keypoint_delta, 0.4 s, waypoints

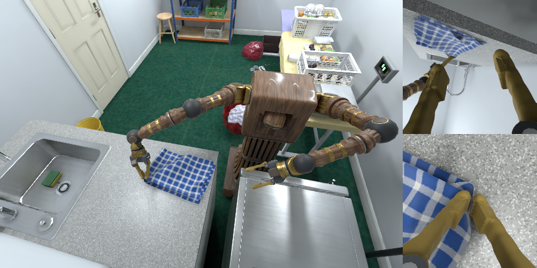R -320 850 392, 10 82 -56, -98 19 11, 2. L 192 758 332, -80 60 0, 28 38 -88, 60. Camera 1796, -3 79 61, 100 4 0

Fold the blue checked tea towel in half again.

R500507499471502497480498497 L500500500
